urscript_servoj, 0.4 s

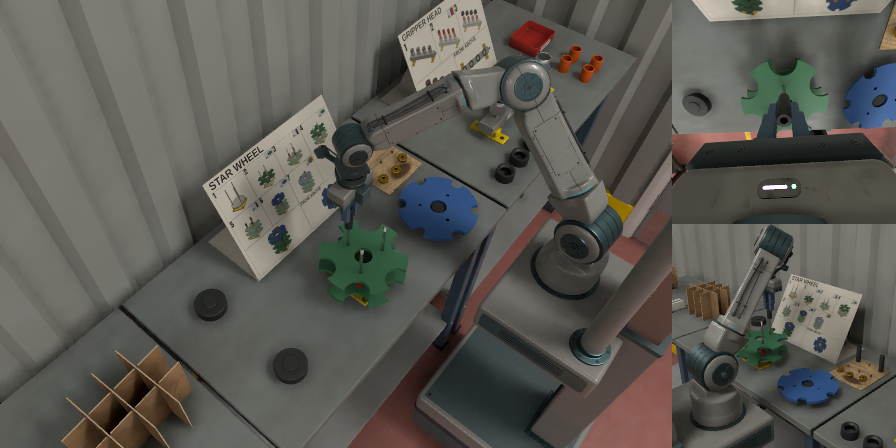R joints 4 37 55 91 -32 69 55, 507 290 229, 0 0 -100, 5 -100 0, 18. Torso joints 557. Base. Camera -12 969 1308, 38 -47 -80, -76 -65 1
servoj([0.0672, 0.6500, 0.9650, 1.5853, -0.5666, 1.2062, 0.9603])
rq_move(213)
set_torso([0.557])
set_base([0.000, 0.000, 0.0000])

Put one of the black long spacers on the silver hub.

servoj([0.0353, 0.7135, 0.8971, 1.6599, -0.6165, 1.0737, 0.9982])
rq_move(255)
set_base([0.000, 0.000, 0.0001])
